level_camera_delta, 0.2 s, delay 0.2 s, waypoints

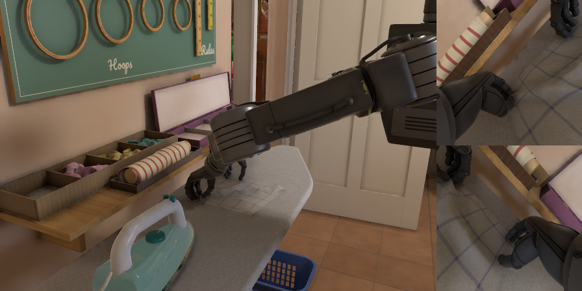R 48 474 1157, -3 100 1, -93 -3 37, 33, tips 12 16 104, 18 61 105, 4 63 105, -11 61 102, -23 62 92. L -45 477 1005, -2 100 2, 79 3 -62, 1, tips 14 -41 97, 18 -52 102, 3 -58 103, -11 -60 102, -23 -62 92. Base. Camera 1366, 0 30 95, 100 0 0

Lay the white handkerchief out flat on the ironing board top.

R506503498500500500492t501504501i500495500m500495501r500494500l500495500 L505503496500500500499t500497500i500508499m500507500r500509500l500509500 B500500500
